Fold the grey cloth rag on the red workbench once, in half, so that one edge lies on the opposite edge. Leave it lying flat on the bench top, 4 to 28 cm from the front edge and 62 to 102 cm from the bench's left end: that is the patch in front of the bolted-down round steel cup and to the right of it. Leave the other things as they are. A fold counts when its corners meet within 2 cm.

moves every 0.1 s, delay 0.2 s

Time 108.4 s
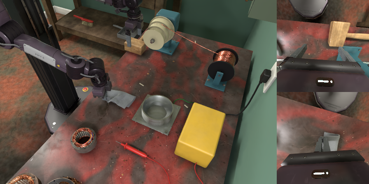C549 R457685404502599511515489598004e374603417 L493656482500600500545500589110e414602526

R499490507501507500500
R500490509502508499500
R501491511502509499500
R501493513502509500500
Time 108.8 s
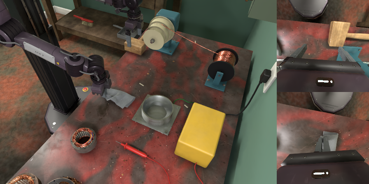C549 R457681407503599514525486596004e373603422 L492656482500600500545500589110e414602526

R502496514502509500500
R502498514502509499500
R502499513501508499500
R502500511501507499500
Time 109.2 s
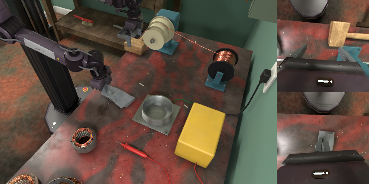C549 R458679413505599516538483591004e371602426 L493656482500600500545500589110e414602526

R501501508500505500500
R500502507500503500500
hold
hold
